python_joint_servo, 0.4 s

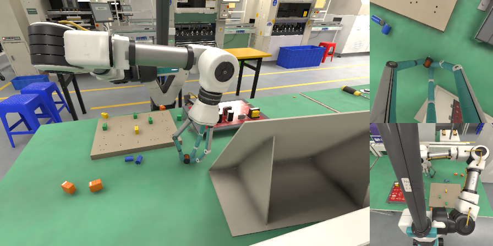R joints 135 21 -99 113 112 -94 9, 568 -24 -7, -4 -20 -98, 18 96 -21, 10, tips 0 -26 198, 4 1 200, -4 1 200. Torso joints 111. Base. Camera 982 -176 398, -81 26 -53, 30 95 0
arm.servo_j([2.353, 0.370, -1.727, 1.964, 1.961, -1.638, 0.149])
arm.gripper.move(0.010)
arm.move_thumb(0.000, -0.026, 0.198)
arm.move_index(0.004, 0.001, 0.200)
arm.move_middle(-0.004, 0.001, 0.200)
torso.move(0.111)
base.move(0.000, 0.000, 0.000)

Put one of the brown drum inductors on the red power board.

arm.servo_j([2.389, 0.446, -1.697, 2.028, 1.957, -1.584, 0.281])
arm.gripper.move(0.024)
arm.move_thumb(0.000, -0.010, 0.195)
arm.move_index(-0.020, -0.012, 0.188)
arm.move_middle(0.020, -0.011, 0.188)
